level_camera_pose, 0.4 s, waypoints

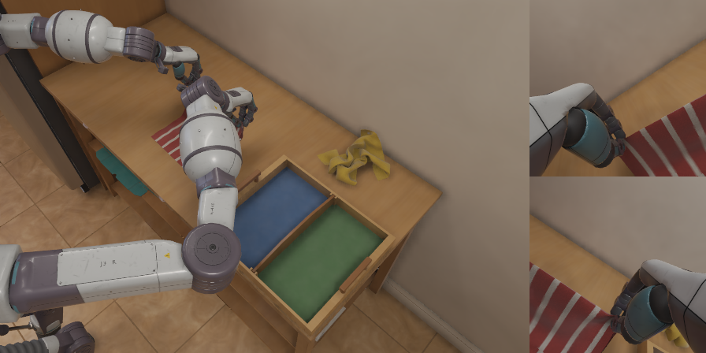R -88 974 920, 6 100 6, 70 -9 71, 0, tips 21 52 151, 28 70 154, 6 67 153. L -258 973 1103, 6 100 6, -70 9 -70, 0, tips 21 -52 151, 29 -70 154, 6 -67 152. Base. Camera 1114, -1 81 59, 100 1 0
R478743480506600506570491571000t500500500i500500500m500500500 L435743526506600506430509430000t500500500i500500500m500500500 B500500500

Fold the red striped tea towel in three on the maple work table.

R473736475506600506570491571000t504525489i501483493m501492496 L430736520506600506430509430000t503483493i500513495m500503499
